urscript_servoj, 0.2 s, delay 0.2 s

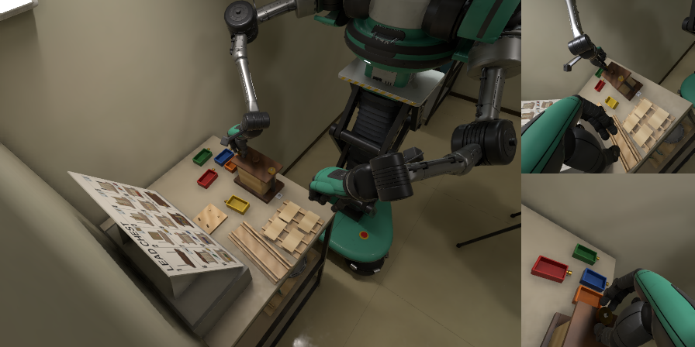R joints 81 42 -110 92 -116 98 -24, 440 -279 938, 1 0 -100, -16 -99 0, 25, tips 15 26 124, 23 65 125, 6 65 125, -10 40 66, -22 39 60. L joints 55 24 -29 73 78 -101 -72, 527 135 1109, 9 -1 -100, 21 98 0, 13, tips 15 -33 124, 24 -61 125, 7 -61 125, -10 -40 66, -21 -39 60. Torso joints 406. Base. Camera 862 297 1672, -41 -48 -78, -67 74 -9
servoj([1.4059, 0.7262, -1.9130, 1.6107, -2.0191, 1.7042, -0.4176]) # right
rq_move(189) # right
set_thumb([0.015, 0.026, 0.124]) # right
set_index([0.023, 0.065, 0.125]) # right
set_middle([0.006, 0.065, 0.125]) # right
set_ring([-0.010, 0.040, 0.066]) # right
set_little([-0.022, 0.039, 0.060]) # right
servoj([0.9544, 0.4137, -0.5148, 1.2756, 1.3574, -1.7556, -1.2614]) # left
rq_move(220) # left
set_thumb([0.015, -0.033, 0.124]) # left
set_index([0.024, -0.061, 0.125]) # left
set_middle([0.007, -0.061, 0.125]) # left
set_ring([-0.010, -0.040, 0.066]) # left
set_little([-0.021, -0.039, 0.060]) # left
set_torso([0.406])
set_base([0.000, 0.000, 0.0000])

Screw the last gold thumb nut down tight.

rq_move(213) # right
set_thumb([0.015, 0.031, 0.124]) # right
set_index([0.023, 0.059, 0.125]) # right
set_middle([0.006, 0.063, 0.125]) # right
set_ring([-0.010, 0.040, 0.067]) # right
set_little([-0.021, 0.039, 0.060]) # right
set_base([0.000, 0.000, 0.0002])
